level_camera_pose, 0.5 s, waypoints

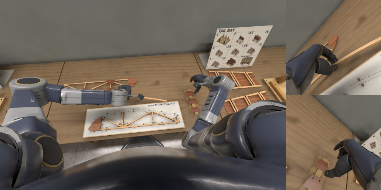R 350 624 385, 0 100 0, -10 0 99, 52, tips 15 1 125, 15 93 125, 6 43 74, -10 40 66, -21 39 60. L -97 633 310, -3 100 -3, -3 -3 -100, 3, tips 15 -37 125, 23 -55 125, 7 -55 126, -10 -43 56, -22 -42 51. Base. Head -6 63. Camera 718, 0 89 45, 100 0 0
R587656346500600500490500599052t500500500i500500500m500500500r500500500l500500500 L476658327497600497497497400003t500500500i500500500m500500500r500500500l500500500 B500500500 E500500

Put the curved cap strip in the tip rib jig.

R587656346500600501490499599052i500499500 L489658314500600500497500400000t501488496i499505499m499507497r500501500
